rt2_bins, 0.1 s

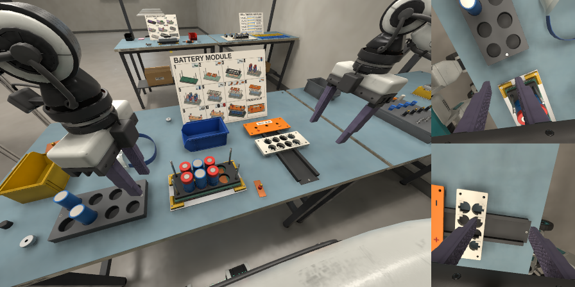R 379 -443 150, 0 0 -100, -100 0 0, 92. L 361 97 135, 0 -1 -100, 96 -26 0, 42. Base. Camera 148 -23 426, 68 -20 -71, -28 -96 0

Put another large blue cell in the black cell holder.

0 128 128 128 128 128 128 72 127 147 124 128 127 128 173 128 128 128
